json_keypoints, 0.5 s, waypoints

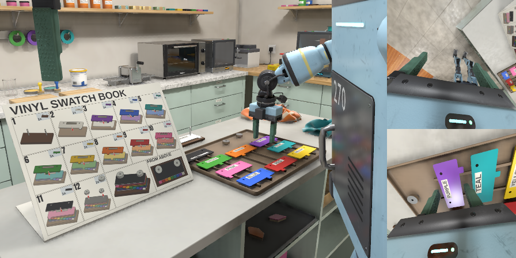R 198 -619 31, 0 0 -100, -84 55 0, 58. L 451 300 385, 0 0 -100, 0 -100 0, 110. Base. Camera 230 571 434, 18 -94 -30, -98 -19 0
{"right": {"points": [197.7, -619.7, 151.2, 230.2, -640.8, 31.1, 165.0, -598.2, 31.2]}, "left": {"points": [450.8, 300.6, 505.0, 451.2, 235.5, 385.0, 451.3, 365.5, 384.9]}, "base": [0.0, 0.0, 0.000]}

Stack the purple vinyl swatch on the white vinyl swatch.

{"right": {"points": [197.4, -618.7, 144.2, 230.0, -639.8, 24.1, 164.8, -597.2, 24.2]}, "left": {"points": [450.5, 300.7, 505.1, 450.9, 235.6, 385.1, 451.0, 365.6, 385.0]}, "base": [0.0, 0.1, 0.000]}
